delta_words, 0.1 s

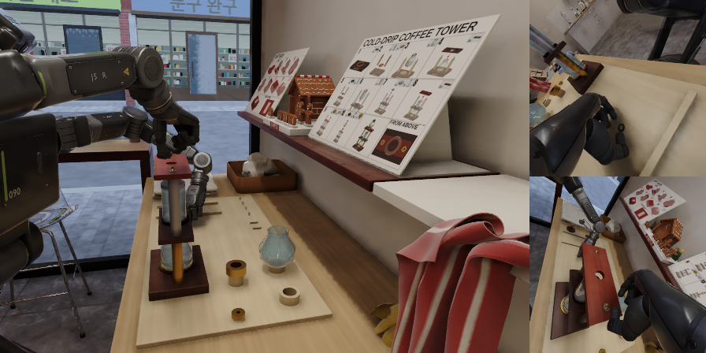R -195 175 759, 3 100 7, 35 -7 93, 11, tips 18 28 107, 17 66 108, 6 43 74, -10 41 66, -21 39 60. L -255 505 1159, 0 100 0, 18 0 98, 15, tips 17 -26 106, 17 -68 108, 6 -43 74, -10 -40 66, -21 -39 60. Base. Camera 1281, 1 27 96, 100 -2 0

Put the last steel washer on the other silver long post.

R right 0 open 1t500500500i500500500m500500500r500500499l499500499 L down 12 tipaway 0 open 1t500499500i500500500m500500500r499500500l500500500 B500500500
